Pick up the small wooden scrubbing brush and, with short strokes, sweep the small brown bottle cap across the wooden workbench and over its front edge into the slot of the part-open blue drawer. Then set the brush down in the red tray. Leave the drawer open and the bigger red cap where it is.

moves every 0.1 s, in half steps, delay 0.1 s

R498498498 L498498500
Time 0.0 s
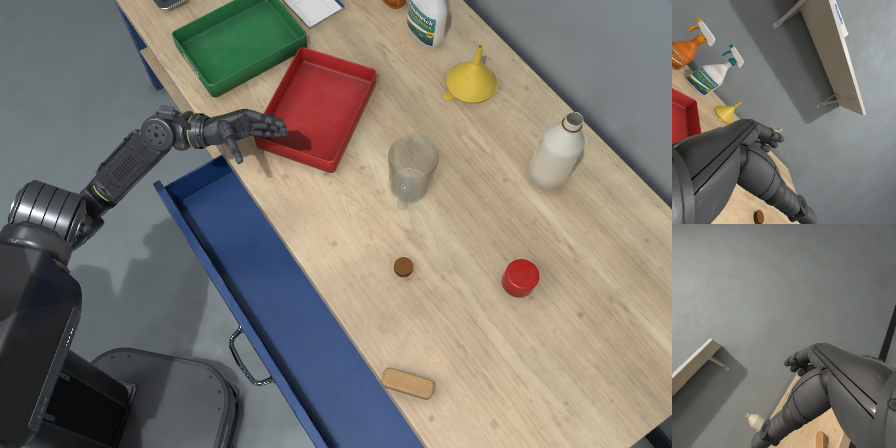C565 R482734262538489592592500462080t513490603i518589604m503589605r489590602l476588586e393796227 L463754410567483428427501431080t513510603i518411604m503411605r489410602l476412586e361805396

R498494498 L498494500
R498484498e500484500 L498484498e500486500
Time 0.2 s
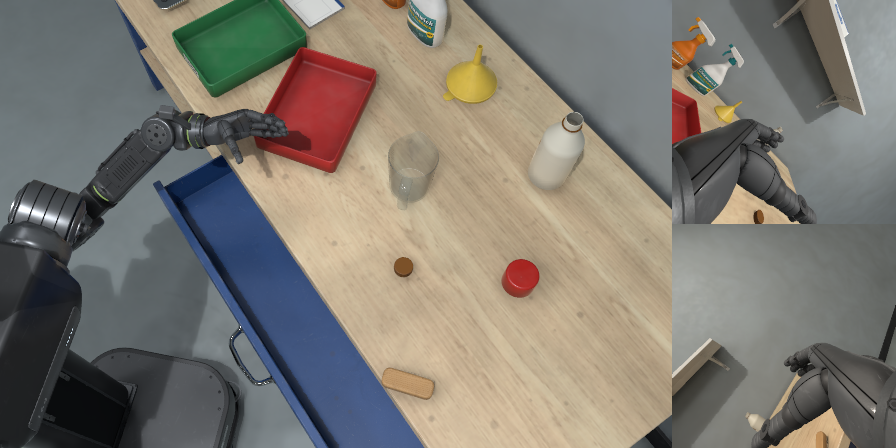C565 R482734262538489592592500462080t513490603i518589604m503589605r489590602l476588586e393796227 L463754410567483428427501431080t513510603i518411604m503411605r489410602l476412586e361805396

R498468500e500468500 L498468498e500468498
R496450501e500452500 L498450498e500452500
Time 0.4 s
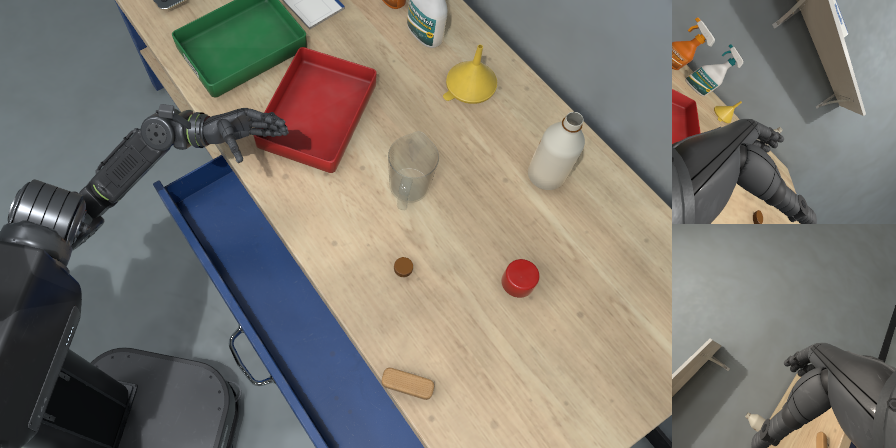C565 R482733262538489592592500462080t513490603i518589604m503589605r489590602l476588586e394796226 L463752410568483428427501431080t513510603i518411604m503411605r489410602l476412586e361804397

R496436501e506442499 L496436501e501444506
R496434499e506442499 L496434501e502444508
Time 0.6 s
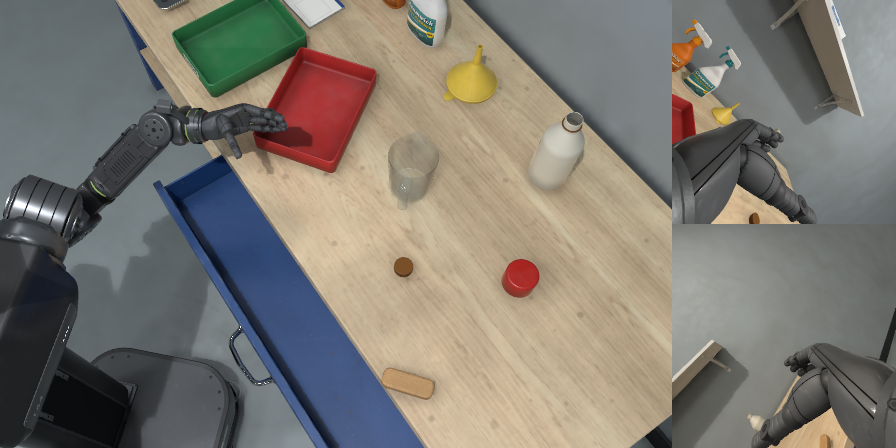C565 R482727262538489592592500462080t513490603i518589604m503589605r489590602l476588586e394790226 L463746410568483428427501431080t513510603i518411604m503411605r489410602l476412586e361798397

R498440498e504444499 L498440500e501446504
R498444498e502446500 L498444498e500446502
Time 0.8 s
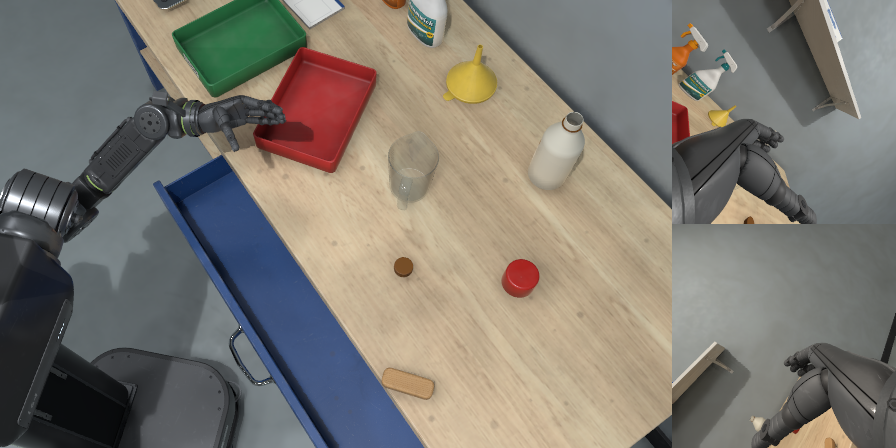C565 R482723262538489592592500462080t513490603i518589604m503589605r489590602l476588586e394787226 L462742410568483428427501431080t513510603i518411604m503411605r489410602l476412586e361796397

R498446500e500446500 L498446498e500448500
R498448500e500448500 L498446498e500448498
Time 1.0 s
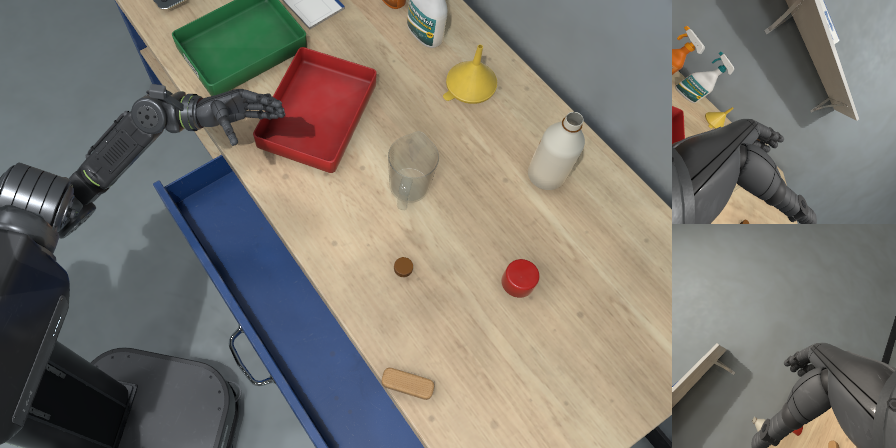C565 R482718262538489592592500462080t513490603i518589604m503589605r489590602l476588586e394782226 L463738410568483428427501431080t513510603i518411604m503411605r489410602l476412586e361791398

R498446500e500448500 L498446498e502448500
R498446498e500448500 L498446500e502448500
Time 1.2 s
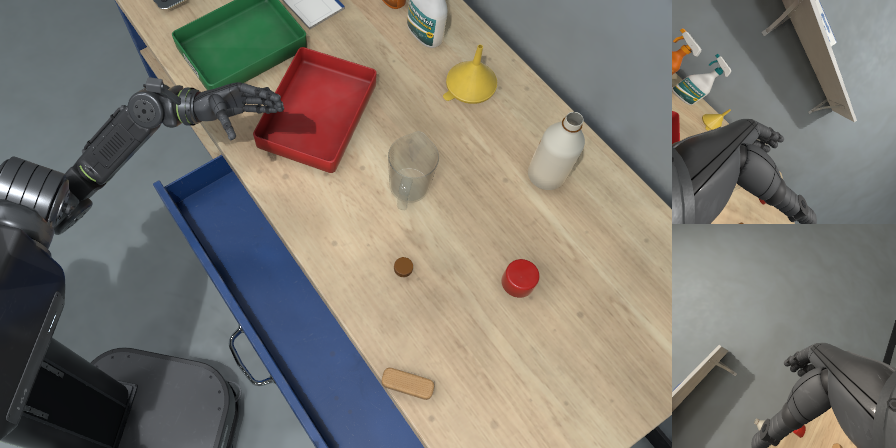C565 R482714262538489592592500462080t513490603i518589604m503589605r489590602l476588586e395778226 L463733410568483428427501431080t513510603i518411604m503411605r489410602l476412586e361786398

R498446498e500448500 L498446500e500448500
R496454499e494452501 L498454500e499450494
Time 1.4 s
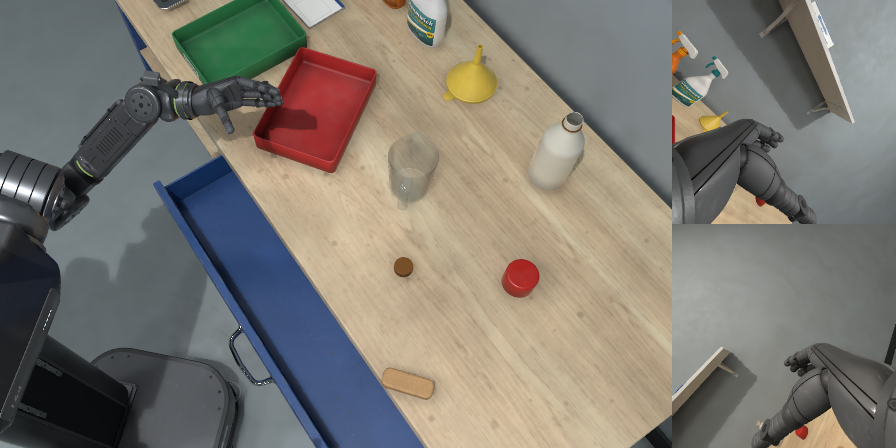C565 R482709262538489592592500462080t513490603i518589604m503589605r489590602l476588586e395773226 L463729410568483428427501431080t513510603i518411604m503411605r489410602l476412586e361782397

R496468499e491462504 L498468498e498458490
hold
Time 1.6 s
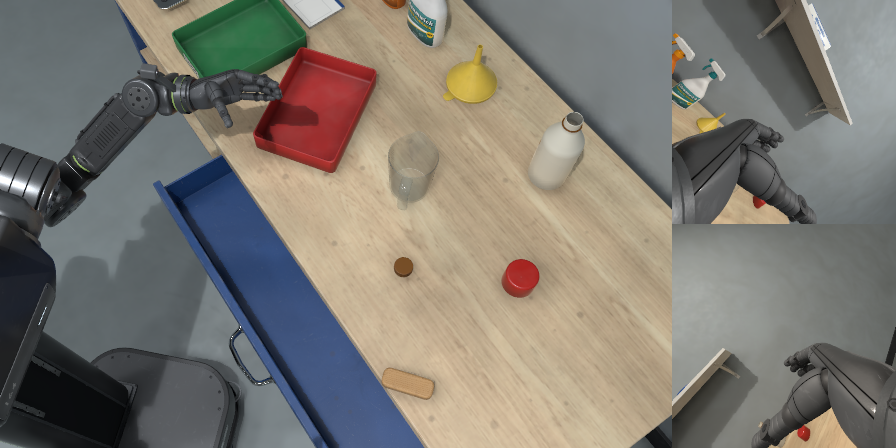C565 R482705262538489592592500462080t513490603i518589604m503589605r489590602l476588586e394769226 L463725410568483428427501431080t513510603i518411604m503411605r489410602l476412586e361778397

hold
hold
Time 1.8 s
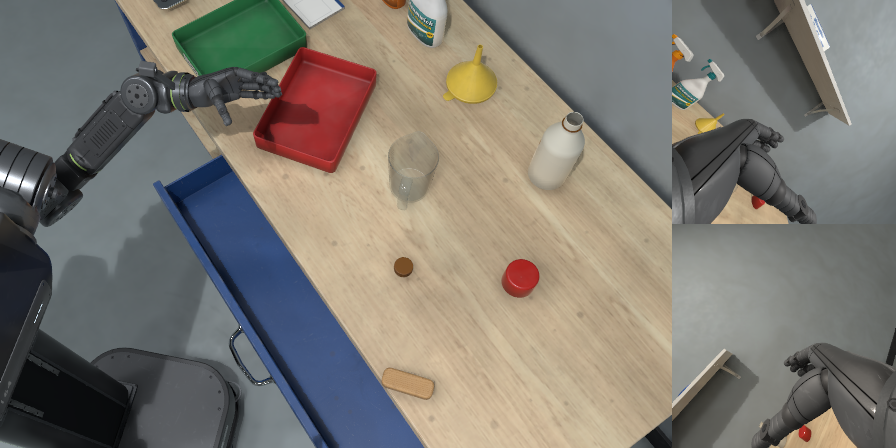C565 R482704262538489592592500462080t513490603i518589604m503589605r489590602l476588586e393766227 L463724410568483428427501431080t513510603i518411604m503411605r489410602l476412586e361775396

hold
R498498500
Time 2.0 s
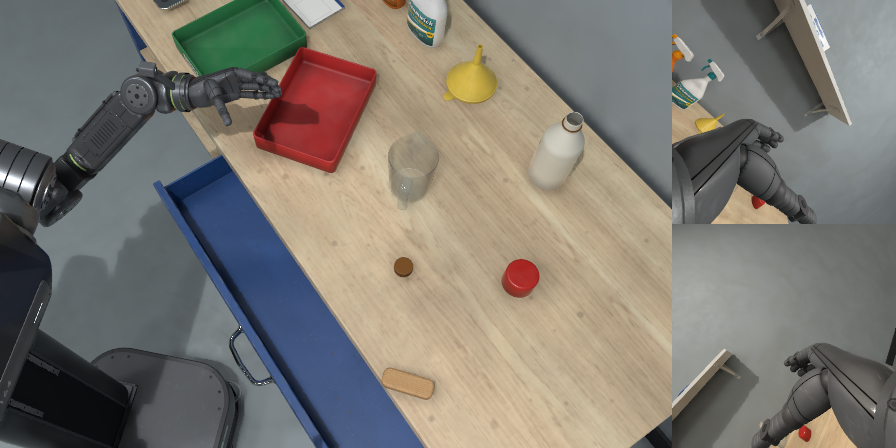C565 R482704262538489592592500462080t513490603i518589604m503589605r489590602l476588586e393766227 L463724410568483428427501431080t513510603i518411604m503411605r489410602l476412586e361775396

hold
L498498498t500498501i500502501m500502500r500502500l500501501
L508508490502498502500t500496501i500505501m500505500r500505500l500503502
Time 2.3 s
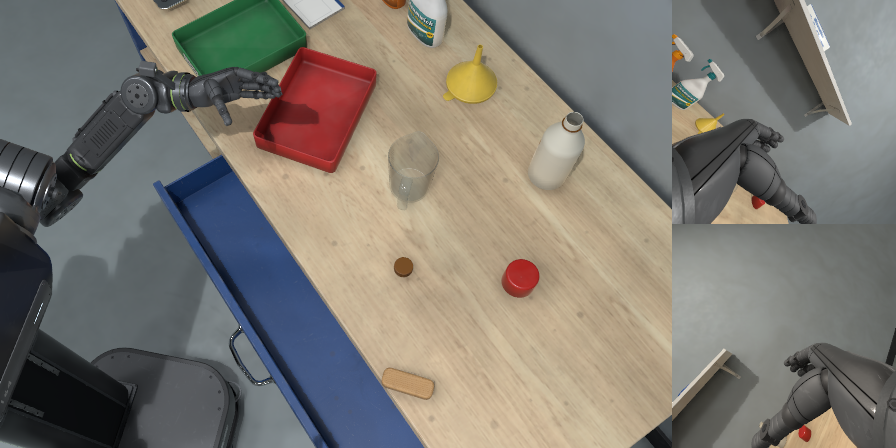C565 R482704262538489592592500462080t513490603i518589604m503589605r489590602l476588586e393766227 L463724410568483428427501431080t513510603i518411604m503411605r489410602l476412586e361775396

L521518477505496505500t500496501r500505500
L537532463508494508500t500495500i500505500m500505500r500505500l500503502
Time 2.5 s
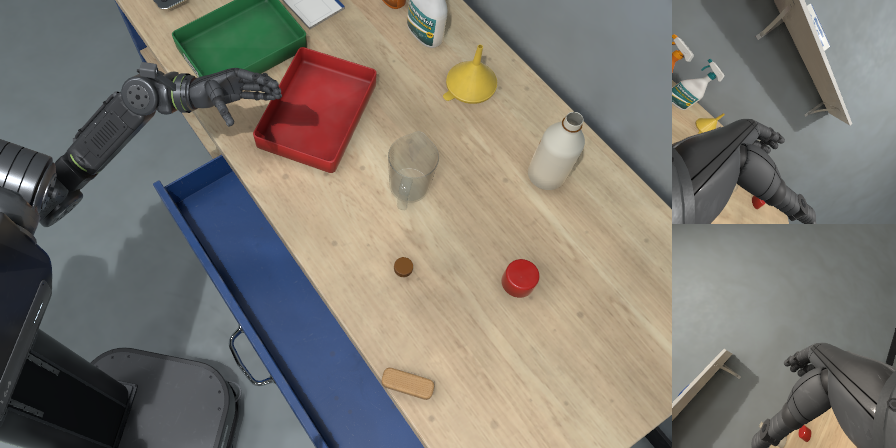C565 R482704262538489592592500462080t513490603i518589604m503589605r489590602l476588586e393766227 L464725409568483429428501431080t513508604i518415605m503414605r490413602l476414587e361775396

L548540450509494512500t500495501i500502500m500501500r500504500l500503502
L560550437512492516500t500486502i500506501m500503500
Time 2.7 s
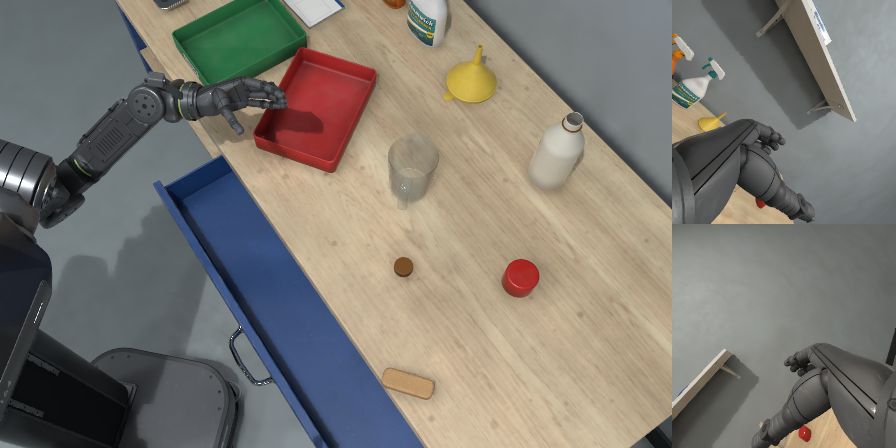C565 R482704262538489592592500462080t513490603i518589604m503589605r489590602l476588586e393766227 L468729405570488430429501429074t513504604i518418605m503416605r490417602l476416588e363776395

L568556427517488519500t500499500i500501500r500501500e541520472
L572562418519486520500e547522465
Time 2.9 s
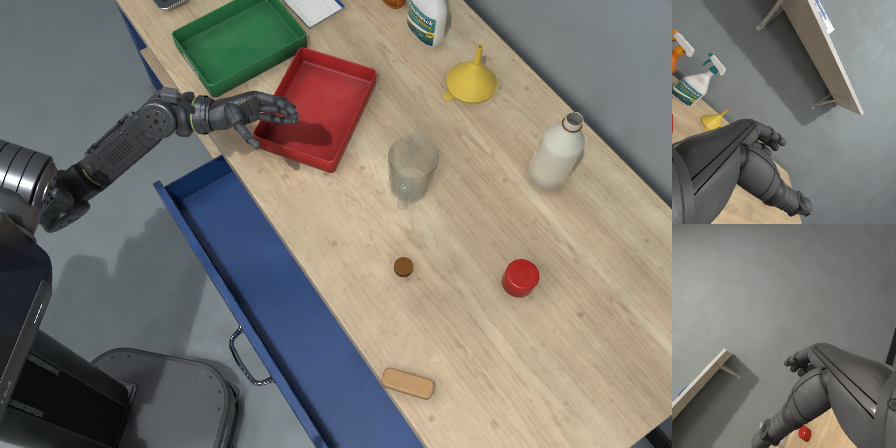C565 R482704262538489592592500462080t513490603i518589604m503589605r489590602l476588586e393766227 L473732400572492431430500428067t513498606i518420606m503417605r490418602l477418589e364777394

L572564410522484524500e551522464
L571564404522484526500e557520463
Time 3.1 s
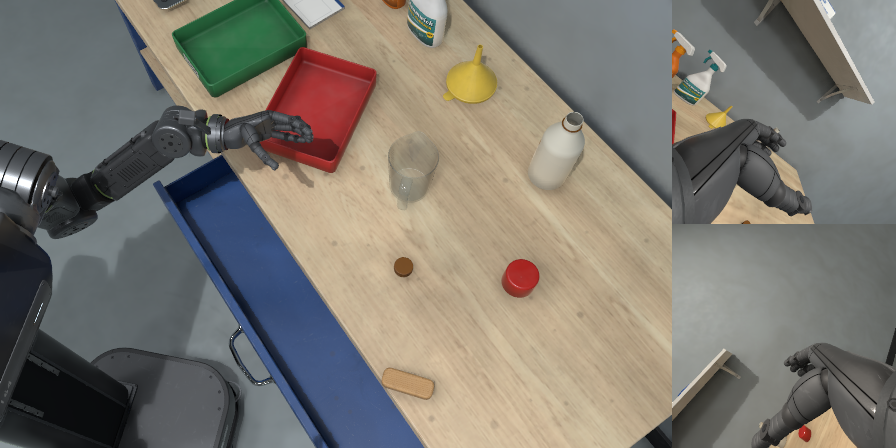C565 R482704262538489592592500462080t513490603i518589604m503589605r489590602l476588586e393766227 L479738394575501434434500425069t513501605i518419605m503418605r490418602l477419589e368778391

L570562400525484527500i500499500e563518461
L567560397525482529500e569514460
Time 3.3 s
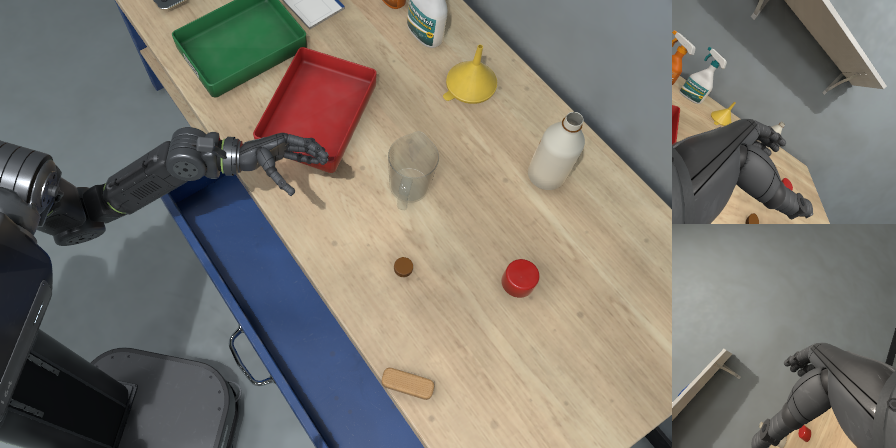C565 R482704262538489592592500462080t513490603i518589604m503589605r489590602l476588586e393766227 L486744386577511438437500422071t513503605i518419605m503418605r490418602l477419589e373780387

L565560395525482529500e573510461
L562558392525482529500e578506466
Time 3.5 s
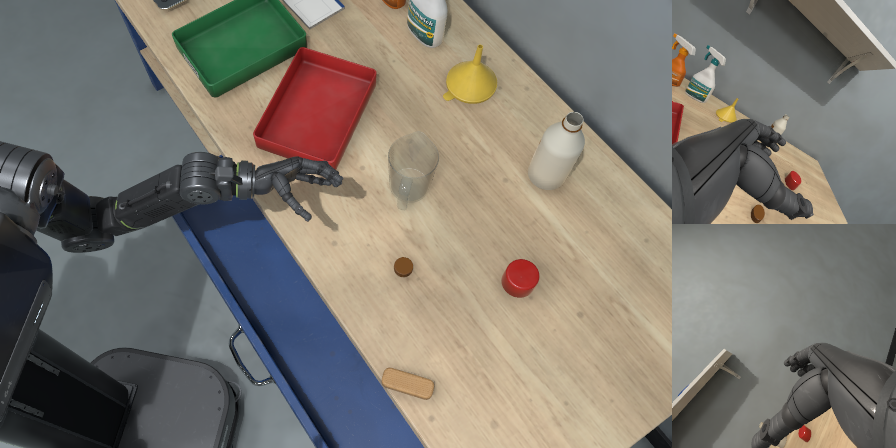C565 R482704262538489592592500462080t513490603i518589604m503589605r489590602l476588586e393766227 L492750377579521443441501419071t513503604i518418605m503418605r490418602l477419589e378782384

L559558390527482529500e586500472
L557558389527482531500e593494477
